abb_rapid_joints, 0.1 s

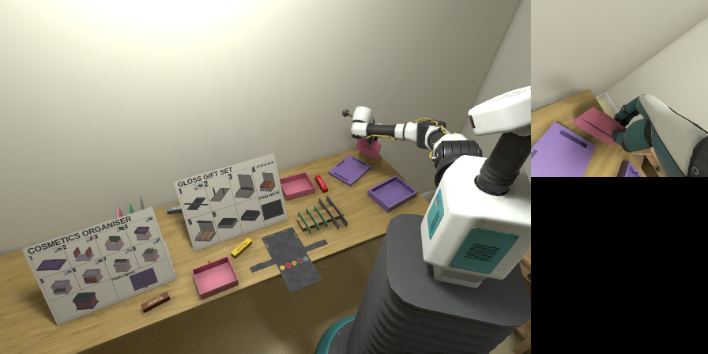R joints -11 66 66 35 -86 105, 183 -764 932, -14 4 -99, -53 -85 4, 3, tips 15 38 124, 24 55 125, 6 57 125, -11 43 56, -22 42 51. Torso joints 451. Base. Camera 332 642 1981, 19 -70 -69, -97 -24 -2
MoveAbsJ [-11.5,65.8,66.1,34.6,-85.9,104.6], vmax, fine, tool0;
g_MoveTo 2.9;
Set_thumb [15.1,38.1,124.0];
Set_index [24.1,55.3,125.0];
Set_middle [6.2,56.6,125.0];
Set_ring [-10.5,43.1,55.7];
Set_little [-22.0,41.8,50.8];
Set_torso [450.6];
Set_base [0.0,0.0,0.0];

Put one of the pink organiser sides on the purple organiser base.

MoveAbsJ [-10.1,65.1,65.4,33.5,-86.5,104.0], vmax, fine, tool0;
g_MoveTo 0.0;
Set_thumb [17.7,54.3,117.9];
Set_index [21.6,44.7,120.5];
Set_middle [5.7,49.5,121.8];
Set_ring [-10.8,43.5,55.4];
Set_little [-21.6,41.8,50.7];
